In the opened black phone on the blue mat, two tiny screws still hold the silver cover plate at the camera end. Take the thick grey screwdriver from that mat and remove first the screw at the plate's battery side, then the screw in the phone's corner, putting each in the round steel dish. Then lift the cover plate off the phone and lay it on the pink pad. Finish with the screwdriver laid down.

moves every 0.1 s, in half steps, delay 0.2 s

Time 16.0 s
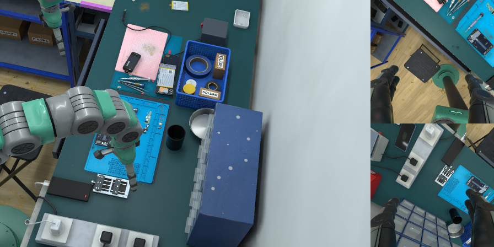C558 R491807398500600500454500589126t500425646i512574647m488574647e435720373 L422817525500600500546500411126t500575645i512426647m488426647e377718491

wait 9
L501502498t500499500i500501500m500501500
Rt500506500i500494500m500494500 L511506496500504500500t500498501i500502501m500502501
Rt500512500i500489500m500489500 L525514492500508500500t500492503i500506502m500506502
Rt500511500i500489500m500489500 L544526485500514500500t500495500i500505500m500505500
Rt500509499i500490499m500490499 L560536477500520500500t500495499i500506499m500506499
Rt500507500i500489500m500489500 L574542473500524500500t500493498i500509499m500509499
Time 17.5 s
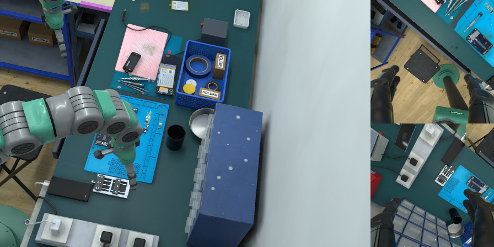C558 R491807398500600500454500589114t500434646i512565647m488565647e435720373 L425819523500600500542500409124t500570647i512430648m488430648e382720491

Rt500506500i500489500m500489500 L581546471501524498500t500491499i500510499m500510499
Rt500506500i500488500m500488500 L582548470501526498500t500492500i500511500m500511500
Rt500506500i500489498m500489498 L581550468500526497500t500493500i500511500m500511500
Rt500507500i500489493m500489493 L581550468500526497500t500494500i500512500m500512500
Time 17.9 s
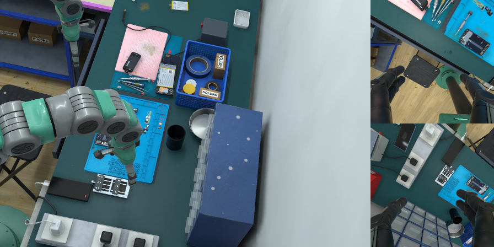C558 R491807398500600500454500589092t500443646i512552647m488552647e435720373 L442828518499600500526500403103t500561646i512441647m488441647e397727491

Rt500508500i500488487m500488487 L581550468498526499500t500494500i500511500m500511500
Rt500509497i500488486m500488486 L584548468501528498500t500493500i500511500m500511500
Rt500509494i500489491m500489491 L582550470501528498500t500492500i500512500m500512500
Rt500509490i500490496m500490496 L581550468500526497500t500491500i500512500m500512500
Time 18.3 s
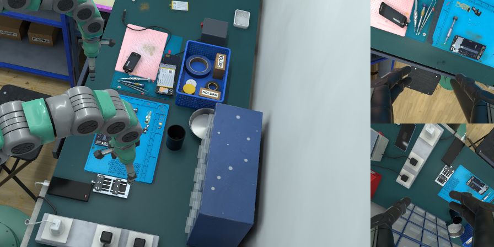C558 R491807398500600500454500589070t500450646i512538640m488538640e435720373 L457838512499600500509500400084t500554646i512453647m488453647e409734490

Rt500510487i500498499m500498499 L578550471500526497500t500491500i500512500m500512500
Rt500511490i500496500m500496500 L564562475500522497500t500491500i500512500m500512500
Rt500509494i500497500m500497500 L547570481500516497500t500491500i500512500m500512500
Rt500507498 L527576489t500488500i500506500m500506500
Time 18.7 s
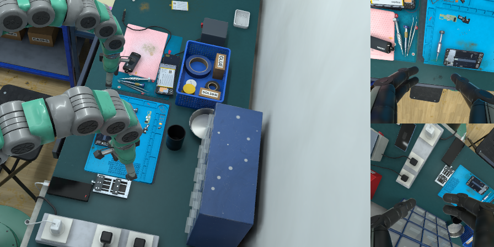C558 R491807398500600500454500589045t500463636i512526631m488526631e435720373 L475848506499600500489500401060t500544646i512467647m488467647e425745487

Rt500505500 L511574496t500488500i500506500m500506500
Rt500497502i500498499m500498499 L502560501t500487500i500504500m500504500
Rt500502500i500500499m500500499 L499540502t500497499i500503499m500503499
Ri500501500m500501500 L500518500t500488496i500511497m500511497
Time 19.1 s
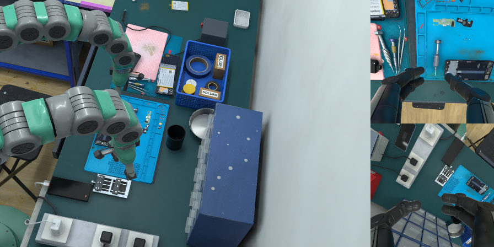C558 R491807398500600500454500589032t500474630i512523631m488523631e435720373 L481866503499600500482499402034t500529646i512478647m488478647e435758487

Ri500501501m500501501 Lt500495500i500501500m500501500
L499500502t500492498i500504499m500504499
L499500502t500502501i500496501m500496501
Lt500501501
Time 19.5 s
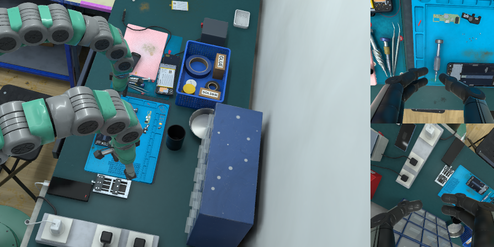C558 R491807398500600500454500589032t500475630i512524631m488524631e435720373 L481869503500600500482500402019t500520645i512484646m488484646e435760487

hold
L498502499
L498508496500502500500
L498518493
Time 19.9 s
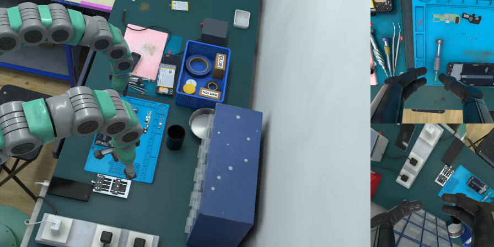C558 R491807398500600500454500589031t500475630i512524631m488524631e435720373 L481869503500600500482500402022t500520645i512481646m488481646e435760487

L499532492502502501500
L498540490502502501500
L498536493500502500500
L500524497
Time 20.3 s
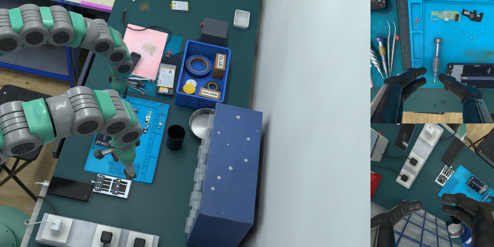C558 R491807398500600500454500589031t500475630i512524631m488524631e435720373 L481875502499600500481500402022t500520645i512481646m488481646e437763486

L500512500
L500504500
hold
hold
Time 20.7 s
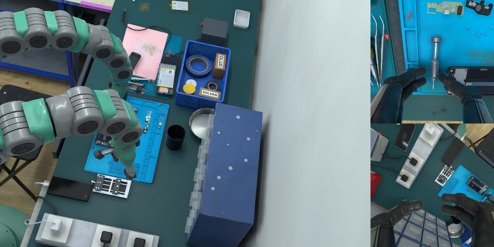C558 R491807398500600500454500589031t500475630i512524631m488524631e435720373 L481879501500600500480500402022t500520645i512481646m488481646e438765486

L500502500
L500506500
L500506500
L500506500
L500508500
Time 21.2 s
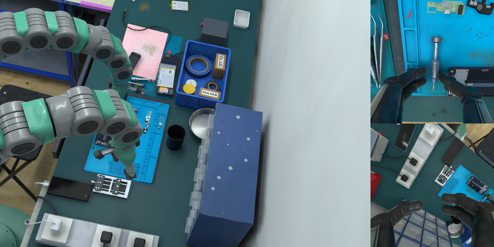C558 R491807398500600500454500589031t500475630i512524631m488524631e435720373 L481880501500600500480500402022t500520645i512481646m488481646e438766486

L500508500
L500508500
L500500500
hold
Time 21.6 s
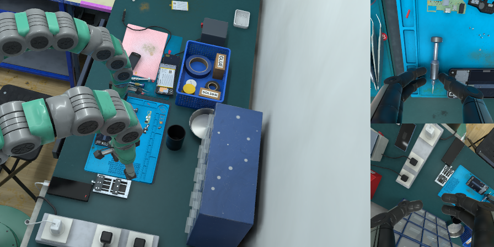C558 R491807397500600500454500589031t500475630i512524631m488524631e435720373 L481881501500600500480500402022t500520645i512481646m488481646e438767487

hold
hold
hold
hold
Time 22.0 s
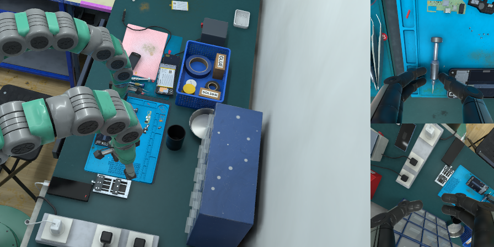C558 R491807398500600500454500589031t500475630i512524631m488524631e435720373 L481881501500600500480500402022t500520645i512481646m488481646e438767487

hold
Lt500499500i500501500m500501500
L499498502t500498500
Lt500490497i500507498m500507498
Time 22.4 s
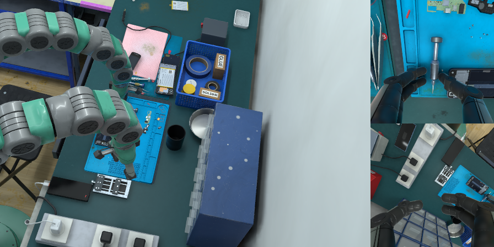C558 R491807398500600500454500589031t500475630i512524631m488524631e435720373 L481881501500600500480500402022t500520645i512481646m488481646e438767487

Lt500483493i500513496m500513496
Lt500481491i500515494m500515494
Lt500504502i500498501m500497501
Lt500502501i500500501m500498501
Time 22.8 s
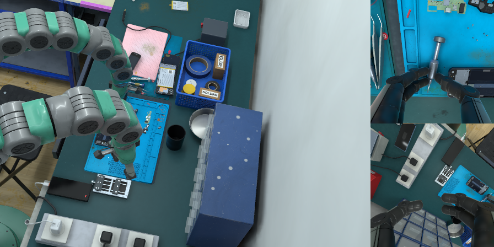C558 R491807398500600500454500589031t500475630i512524631m488524631e435720373 L481880501500600500480500402008t500512643i512486645m488487645e438766487

Lt500499500i500502499m500499500
Li500503499m500501500
Lt500496499m500502500
hold
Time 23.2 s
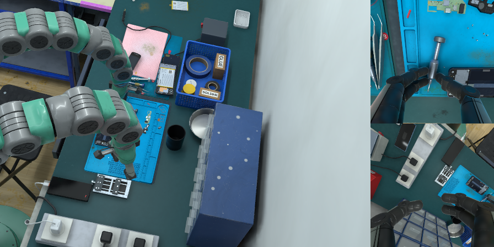C558 R491807398500600500454500589031t500475630i512524631m488524631e435720373 L481880501500600500480500402011t500514644i512486646m488486645e438766487

hold
Li500503499m500502499
Lm500503499
hold
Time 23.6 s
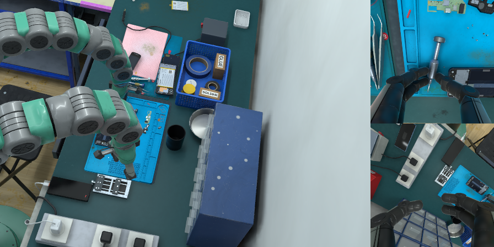C558 R491807398500600500454500589031t500475630i512524631m488524631e435720373 L481880501500600500480500402010t500513644i512485646m488486646e438766487

hold
Li500504499
L500500500m500502500
R499506507504498501500 L500488500
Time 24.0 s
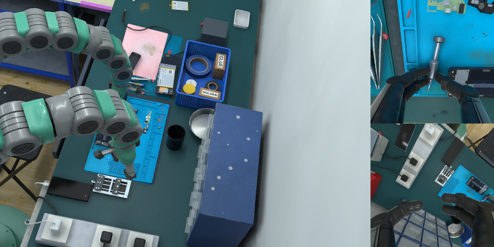C558 R491807398500600500454500589031t500475630i512524631m488524631e435720373 L481880501500600500480500402010t500513644i512485646m488487645e438766487

R497512519509496502500 L500474500
R498522534516492503500 L500452497t500496499
R496532549524488502500 L501438493498502499500m500502499
R494538557530486504500 L500446484494510492500t500498500m500502499
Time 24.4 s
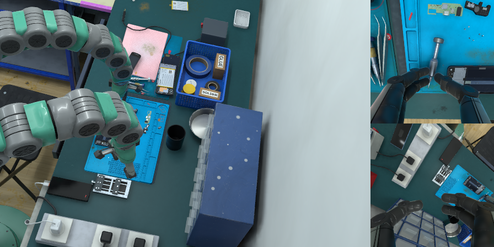C558 R490810402499600507451494587031t500475630i512524631m488524631e437722371 L481875501500600500480500402005t500510643i512489645m488488646e436762486

R497534554527488505500 L498468480492516488500t500501502i500500501m500502501
R500520528 L499488486t500500503i500501502
R498504509506498499500 Lt500499502m500502502
Lt500496501i500503501m500504501
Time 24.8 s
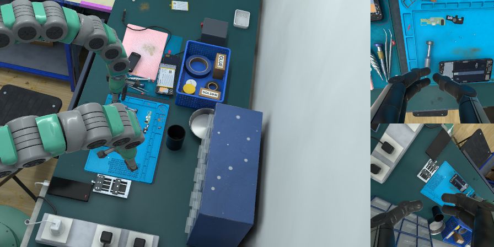C558 R489817412495597522445478581031t500475630i512524631m488524631e441727368 L481867498506600496473498404004t500510645i512489646m488490646e431756486

Lt500496500i500505500m500505500
R500500500 L500500500t500499500i500503500m500502500
L502506504502502501500t500508500i500495500m500493500
L502516510503506503500t500514500i500488500m500487500
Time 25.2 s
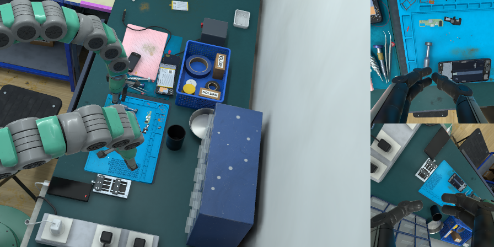C558 R489816412495597523445478580031t500475630i512524631m488524631e441726367 L481867498505600496473498404000t500506646i512492647m488494647e431756486

L503528518503508505500t500513500i500488500m500488500
L503536521505510507500
L504540517505508507500
L501536508505504504500i500499500
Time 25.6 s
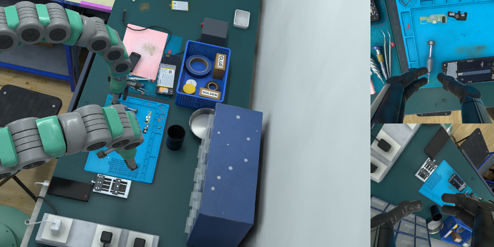C558 R489816412495597523445478580031t500475630i512524631m488524631e441726367 L481872501502600498468499405022t500520646i512481647m488482647e435761487

L499528504
L499520502
L500516500
L500514500
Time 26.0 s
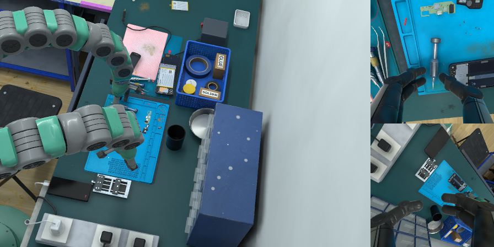C558 R489816412495597523445478580031t500475630i512524631m488524631e441726367 L481878502500600500466500406024t500521646i512480647m488481647e438765487

L498510499
L498504499
Lm500499500
hold
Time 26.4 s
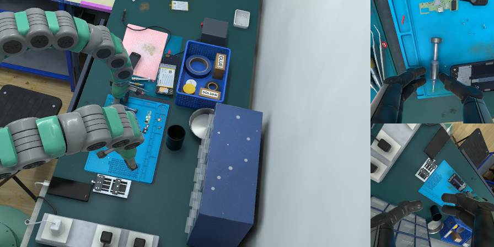C558 R489816412495597523445478580031t500475630i512524631m488524631e441726367 L481880502500600500466500406024t500521646i512480647m488481647e438766487

Lm500498500
hold
hold
hold
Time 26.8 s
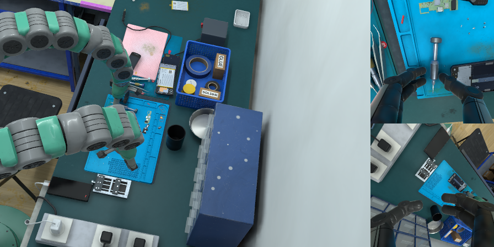C558 R489816412495597523445478580031t500475630i512524631m488524631e441726367 L481880502500600500466500406024t500521646i512480647m488481646e438767487

hold
hold
Lm500498501
hold
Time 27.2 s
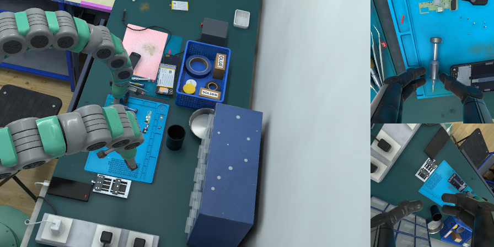C558 R489816412495597523445478580031t500475630i512524631m488524631e441726367 L481880502500600500466500406024t500521646i512480647m488481646e438767487

hold
hold
hold
hold
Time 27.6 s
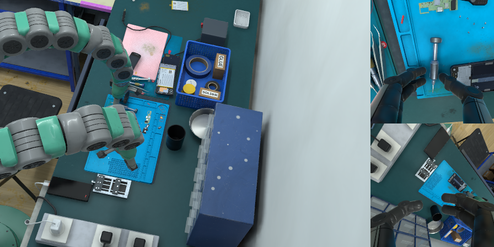C558 R489816412495597523445478580031t500475630i512524631m488524631e441726367 L481880502500600500466500406024t500521646i512480647m488481646e438767487

hold
Lm500497501
Lt500499499i500501499m500499500
Lt500495498i500503499m500503499
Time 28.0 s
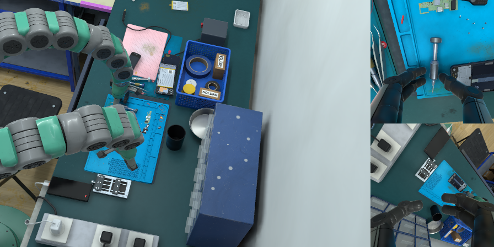C558 R489816412495597523445478580031t500475630i512524631m488524631e441726367 L481880502500600500466500406024t500521646i512480647m488481646e438766487

L500502500t500492498i500506499m500505499
Lt500493498i500505499m500505499
Lt500495499i500504499m500504499
Lt500503502i500499501m500499501
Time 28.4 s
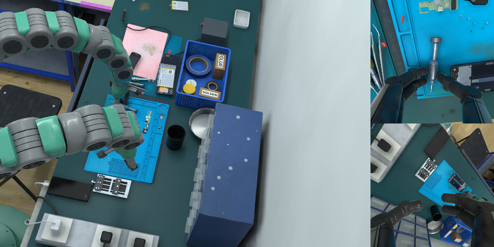C558 R489816412495597523445478580031t500475630i512524631m488524631e441726367 L481880502500600500466500406013t500515644i512484646m488484646e438767487

Lt500504502i500498501
L500502500t500500501i500501500m500500501
Lt500494498i500505499m500504499
L500502500t500492497i500506498m500506498
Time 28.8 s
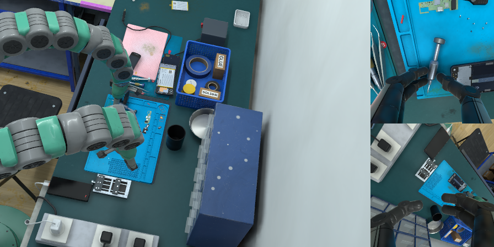C558 R489816412495597523445478580031t500475630i512524631m488524631e441726367 L481880502500600500466500406016t500517645i512484646m488484646e438767487

Li500506498
hold
Lm500504499
hold
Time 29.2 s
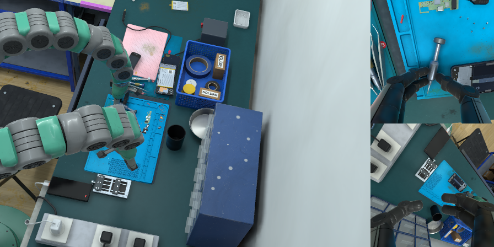C558 R489816412495597523445478580031t500475630i512524631m488524631e441726367 L481881502500600500466500406011t500514644i512486646m488486646e438767488

hold
hold
hold
hold
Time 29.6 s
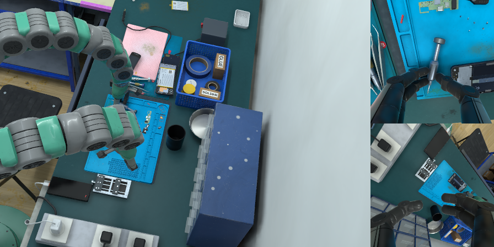C558 R489816412495597523445478580031t500475630i512524631m488524631e441726367 L481881502500600500466500406011t500514644i512486646m488487646e438767488

hold
hold
hold
hold
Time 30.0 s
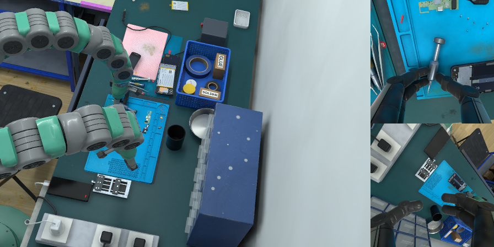C558 R489816412495597523445478580031t500475630i512524631m488524631e441726367 L481881502500600500466500406011t500514644i512486646m488487646e438767487

hold
hold
hold
hold
